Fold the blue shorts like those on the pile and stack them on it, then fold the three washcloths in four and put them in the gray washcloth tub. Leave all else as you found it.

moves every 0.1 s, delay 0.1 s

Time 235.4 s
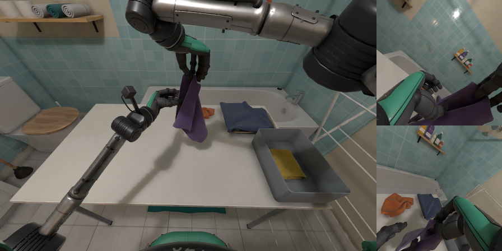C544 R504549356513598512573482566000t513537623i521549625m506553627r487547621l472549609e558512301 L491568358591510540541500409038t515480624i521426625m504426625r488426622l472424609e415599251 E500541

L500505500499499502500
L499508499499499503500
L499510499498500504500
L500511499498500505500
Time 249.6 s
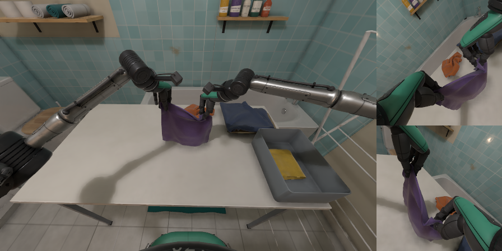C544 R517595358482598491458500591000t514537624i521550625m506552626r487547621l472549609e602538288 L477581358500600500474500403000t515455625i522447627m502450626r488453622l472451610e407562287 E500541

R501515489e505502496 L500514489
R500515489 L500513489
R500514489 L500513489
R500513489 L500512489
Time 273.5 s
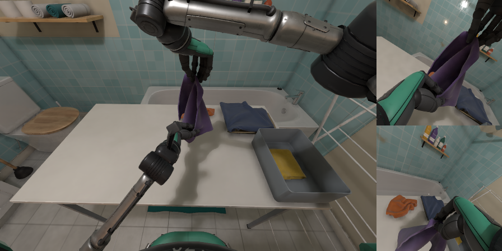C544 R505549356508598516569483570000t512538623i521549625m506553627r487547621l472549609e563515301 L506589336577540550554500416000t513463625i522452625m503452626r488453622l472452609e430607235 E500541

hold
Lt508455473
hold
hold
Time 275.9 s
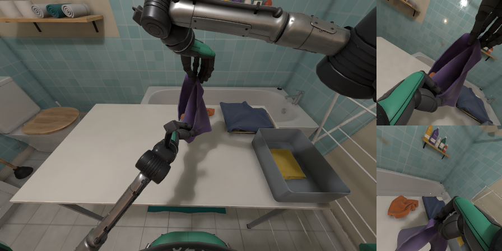C544 R507550356504598518567484573000t512538623i521549625m506553627r487547621l472549609e570514300 L503588336577542547552500415000t513462625i522451625m504452626r488453622l472452609e424605236 E500541

R515507499502490508500 L478491502498506504500
R515508499503490508500 L480490503498506504500
R514510499502490508500 L483488504498507504500
R513509500502490509500 L485487505498507505500
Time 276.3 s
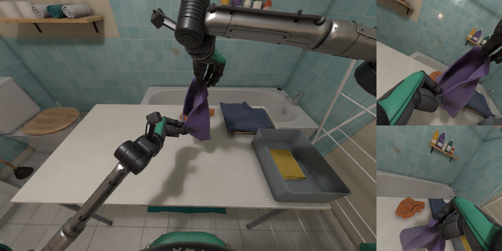C544 R513554356490597521557488581000t513538623i521549625m506553627r487547621l472549609e586518296 L494585336578548539544500410000t513462625i522451625m504452626r488453622l472452609e412600241 E500541

R512510500502490510500 L485484507498508506500
R512511499501491510500e530520486 L486481508498508507500
R512512499501491510500 L487479508497509507500
R511513499501491510500 L488477509497509507500e483477528
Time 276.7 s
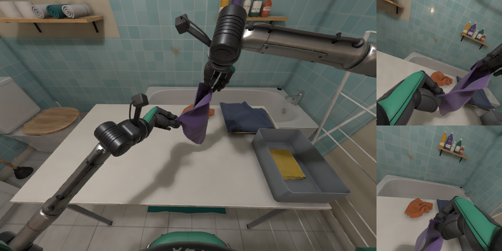C544 R517559355473594520546494588000t513538623i521549625m506553627r487547621l472549609e599526290 L488578339578556528534501406000t513462625i522452625m505452626r488453622l472452609e404593251 E500541

R509512498501491510500 L490473510498509507500
R508512498501491510500 L492473510498509507500
R506512499501492510500 L495474509498509507500
R504511499501492510500 L497475509499508507500
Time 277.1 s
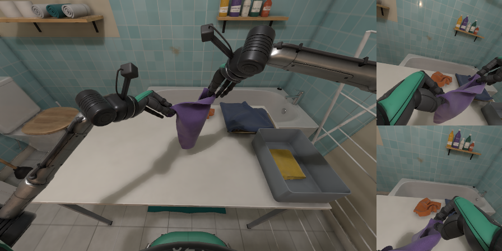C544 R521564354457589518535498594000t513538623i521549625m506552627r487547621l472549609e609532282 L483567342574565516521500402000t513462625i522452625m505452626r488453622l472452609e400583264 E500541

R501510498502492511500 L500476508499507507500
R499510498502492511500 L502476508499507508500
R497510498502492511500 L504475508500506508500
R495510498502492511500 L506474508500506508500
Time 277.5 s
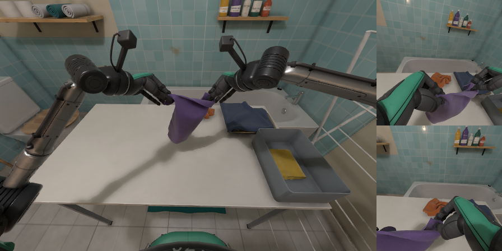C544 R520568354442580514524501597000t513538623i521549625m506552627r487547621l472549609e614537276 L483557346568573507510500401000t513462625i522452625m505452626r488453622l472452609e403575276 E500541

R493510497502492511500 L509475508500506508500
R492509497502492510500 L510475508500506507500
R493507498502494508500 L509480507500505506500
R494505498501496506500 L507485505500503505500
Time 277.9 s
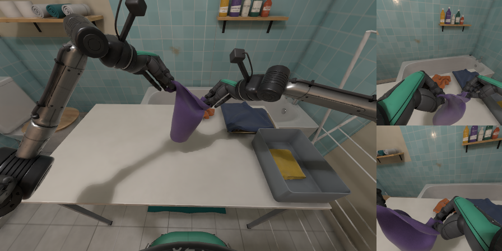C544 R517571352430571509513501599000t513538623i521549625m506552627r487547621l472549609e616540273 L486548348561579502503500400000t513462625i522452625m505452626r488453622l472452609e408568284 E500541

R496503499501497504500 L503491502
hold
hold
hold
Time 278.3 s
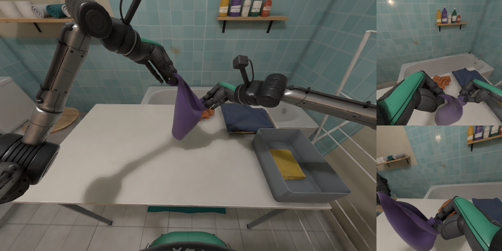C544 R515573352426567507509500600000t513538623i521549625m506552627r487547621l472549609e616542272 L488544350557582500500500400000t513462625i522452625m505452626r488453622l472452609e410564288 E500541

hold
Rt507537480i497478488m499487492r500502501l500502500
Rt504518492i499495497m499501497r499513502l498509501
Rt502490501i500518501m500516500r499523502l499525501
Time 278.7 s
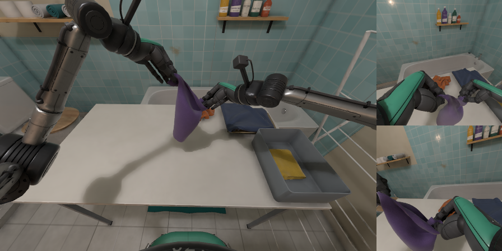C544 R515573352426567507509500600000t513538623i521550625m504552626r487547621l472549609e616542272 L488544350557582500500500400000t513462625i522452625m505452626r488453622l472452609e410564288 E500541

Rt502477502i499524501m501521500r500524501l500526500
Rt502473501i499522499m501518499r501514499
Rt500480500i500515498m500513499r501509498l501509499
Rt500494500i500506499r501506499l501504499
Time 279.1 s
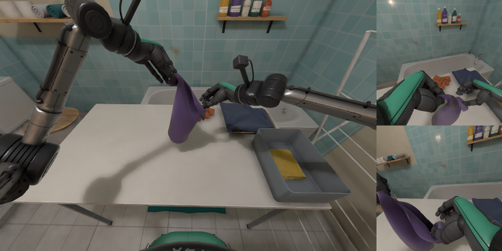C544 R515573352426567507509500600036t515520625i521572626m504571625r487572623l471576610e616542272 L488544350557582500500500400000t513462625i522452625m505452626r488453622l472452609e410564288 E500541

Rt500501500
Rt500503500
hold
hold
